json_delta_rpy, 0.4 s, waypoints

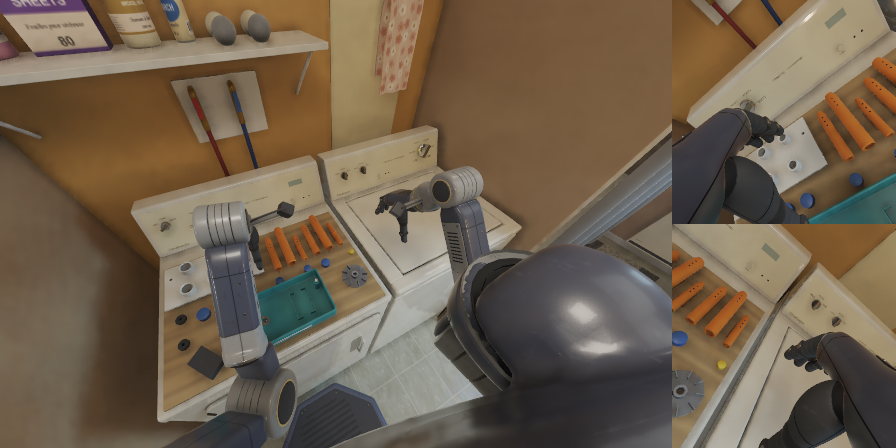R 405 -362 1167, 0 0 -100, 100 0 0, 96, tips 15 -12 123, 21 106 124, 4 106 125, -13 107 122, -28 104 102. L 490 1 1176, 0 0 -100, -100 0 0, 96, tips 15 12 123, 21 -106 124, 4 -106 125, -13 -107 122, -28 -104 102. Base. Head -27 48. Camera 100 -34 1636, 59 -30 -75, -45 -89 0

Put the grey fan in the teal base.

{"right": {"position": {"x": 3.9, "y": -4.5, "z": -2.7}, "rotation": {"roll": 0.2, "pitch": 0.2, "yaw": 0.0}}, "left": {"position": {"x": 4.0, "y": -4.6, "z": -1.4}, "rotation": {"roll": 0.2, "pitch": 0.1, "yaw": 0.0}}, "base": {"forward": 0.4, "left": -0.4, "turn_left": 0.0}}
